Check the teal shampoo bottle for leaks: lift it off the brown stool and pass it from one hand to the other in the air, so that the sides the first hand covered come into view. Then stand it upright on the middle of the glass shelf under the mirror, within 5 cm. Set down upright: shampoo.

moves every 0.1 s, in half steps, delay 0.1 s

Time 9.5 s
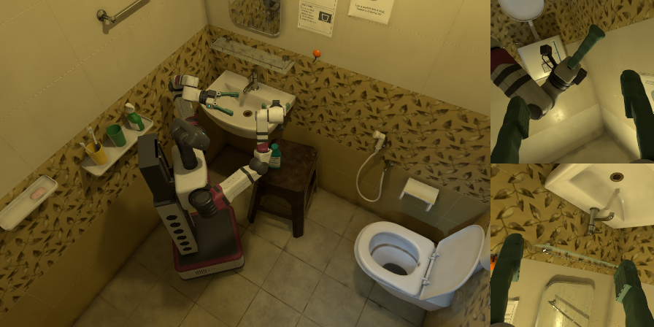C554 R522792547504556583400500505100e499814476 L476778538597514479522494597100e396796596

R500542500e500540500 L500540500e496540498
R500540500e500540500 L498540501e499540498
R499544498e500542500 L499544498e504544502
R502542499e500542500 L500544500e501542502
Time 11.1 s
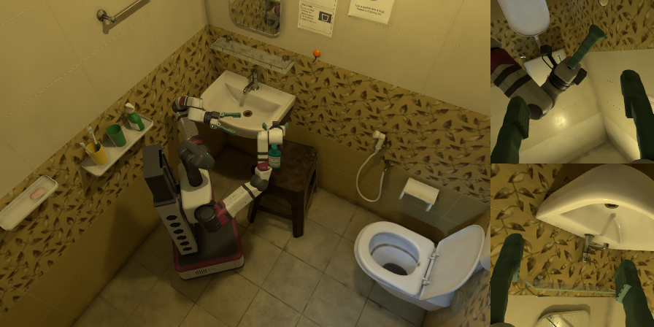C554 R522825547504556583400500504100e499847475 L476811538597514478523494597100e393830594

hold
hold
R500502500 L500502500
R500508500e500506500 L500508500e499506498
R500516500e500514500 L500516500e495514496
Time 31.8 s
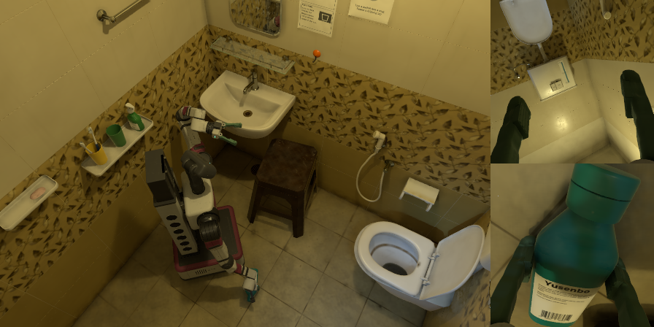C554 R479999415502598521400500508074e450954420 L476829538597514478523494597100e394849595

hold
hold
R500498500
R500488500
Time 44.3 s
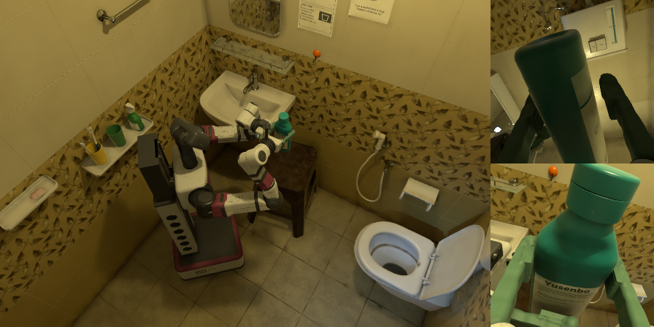C554 R528770492553521582584500445074e513818435 L530784488582501443557499582060e490836547

hold
hold
hold
hold
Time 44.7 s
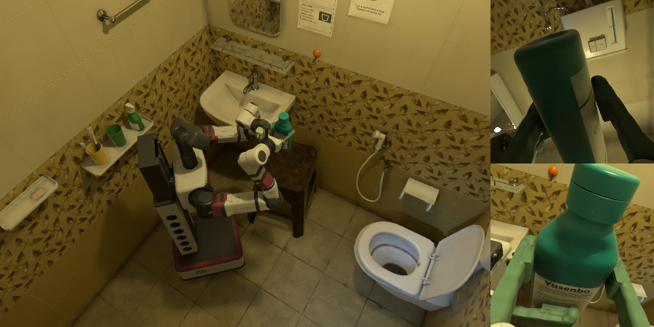C554 R528770492553521582584501445074e513818435 L530784488582501443557499582042e490836547

hold
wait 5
L497498500
hold
hold
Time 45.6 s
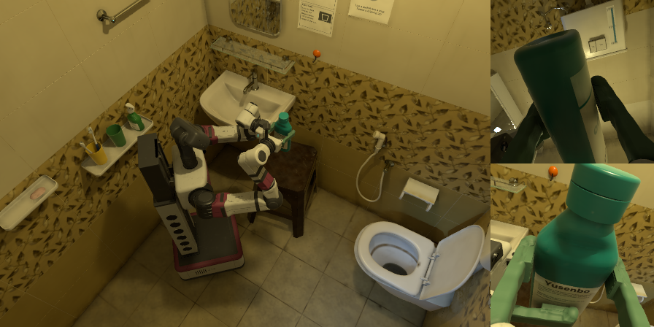C554 R528770492553521582584501445074e513818435 L530784488582501443557499582041e490836547

R500500500500500500526
hold
hold
hold
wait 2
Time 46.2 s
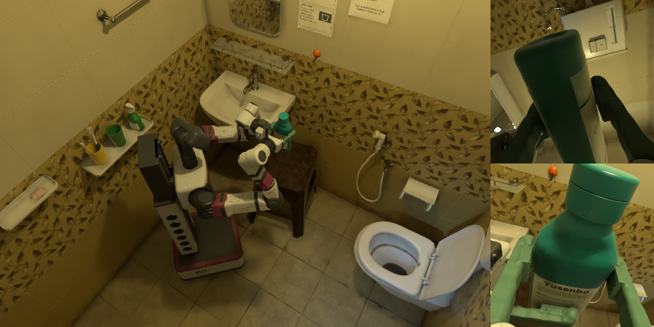C554 R528770492553521582584501445082e513818435 L530784488582501443557499582041e490836547

hold
hold
R490496490
R477492470
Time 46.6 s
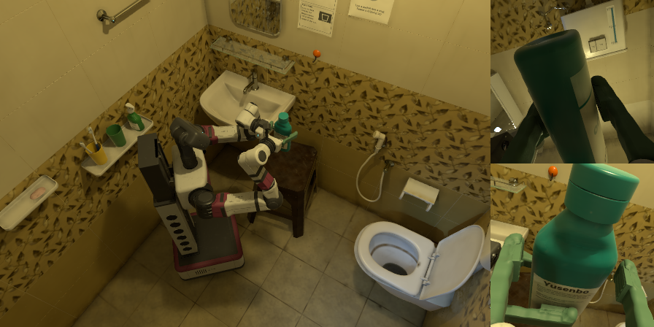C554 R528770492553521582584501445100e513818435 L530784488582501443557499582041e490836547

R468486451 L499496506500498500500
R463484445 L499492518500494500500
R464488449500500500500 L500488540502490499500
R470490460 L504486565502484499500
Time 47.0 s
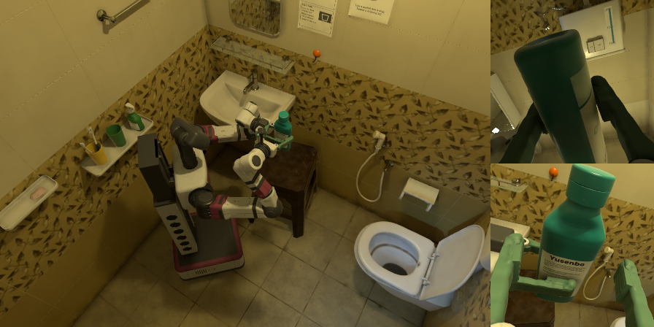C554 R522768483554521582583501445100e511813420 L530783490583501444556499583041e490835549

R478490471 L507484585499476498500
R486492478 L508482600499472498500
R492496486 L507482608500468500500
R495498494 L505484612500466500500
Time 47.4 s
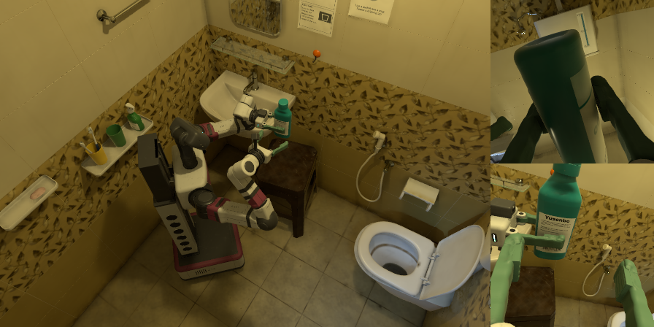C554 R517766476554521582583500445100e506808405 L532780508591500458542499591041e487830563

L502484612500466500500
L500482613500468500500
L498482612500468500500
L492482609500466500500
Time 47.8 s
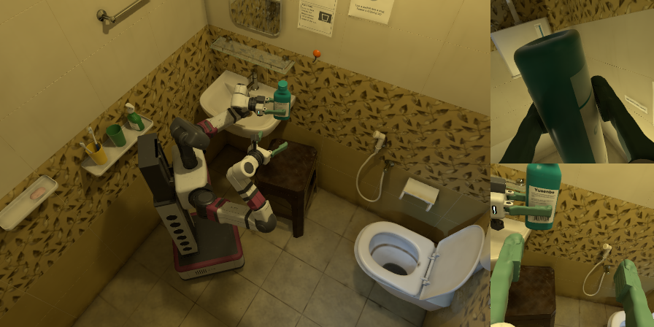C554 R516766475554521582584501445100e505808404 L533777530598500479521499598041e478824579

L487484608500466500500
L484486611499466498500
R498500501 L482486612499466498500
L480486613500468500500
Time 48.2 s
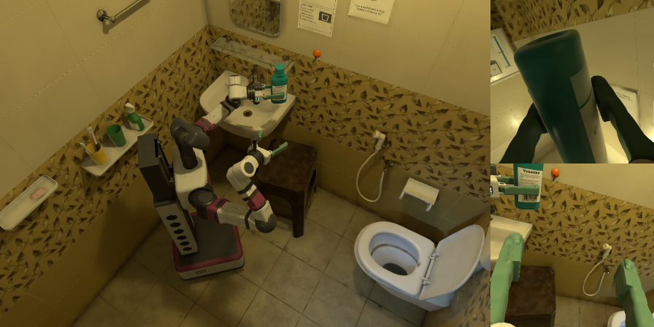C554 R516766475554521582584501445100e505808404 L530773557600500507493499600041e466819591

L479484611500468500500
L475480609500468500500
L472480609500468500500
L467484608500468500500
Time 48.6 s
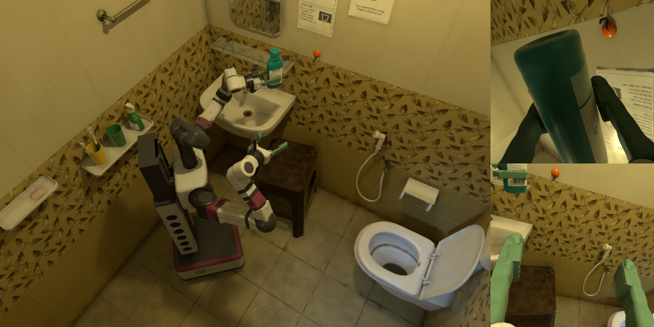C554 R516766475554521582584500445100e505808404 L526770583595500531469500595041e454816599

L464488608500468500500
L464488608502468499500
L463490606502468499500
L460492606499468498500
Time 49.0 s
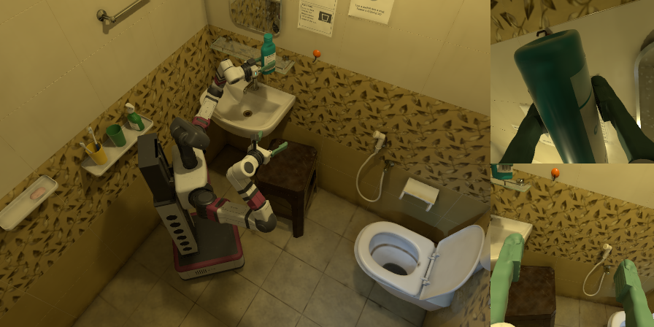C554 R516766475554521582584500445100e505808404 L519767607585500553447499585041e443813603

L457494603499468498500
L456498601500468500500
L456502601500468500500
L456504601502470499500
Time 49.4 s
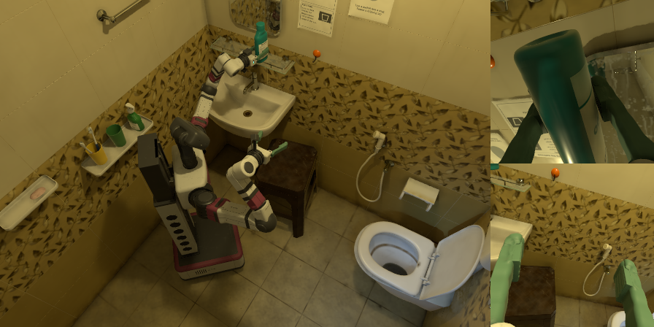C554 R516766475554521582584500445100e505808404 L510766631570500572428500570041e434812605

L459508591500472500500
L464510578500476500500
L470510563500480500500
L476512548500484500500
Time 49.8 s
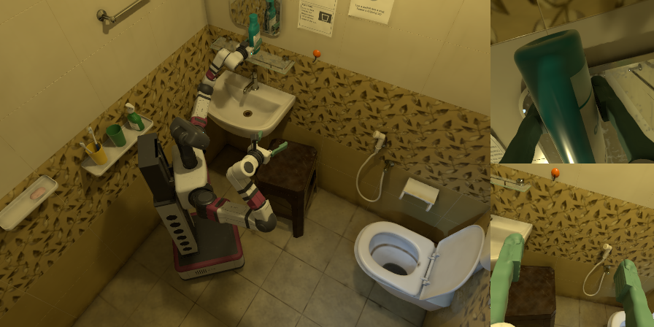C554 R516766475554521582584500445100e505808404 L501768652553500585415500553041e430812606

L482512536500488500500
L488508524500490500500
L494504512
hold
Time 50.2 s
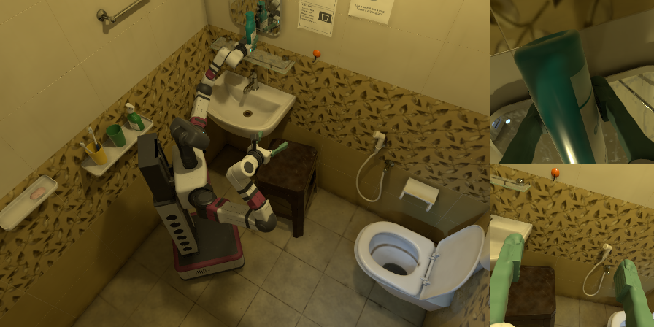C554 R516766475554521582584500445100e505808404 L497771661544500590410500544041e429812606

L499498498
hold
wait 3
R499498496 L500498497
hold
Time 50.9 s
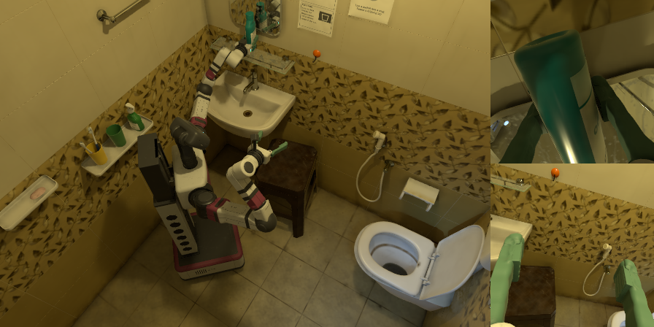C554 R516766475554521582583500445100e505808404 L497771662544500590410500544041e429812606

L499496496
hold
hold
L502516506
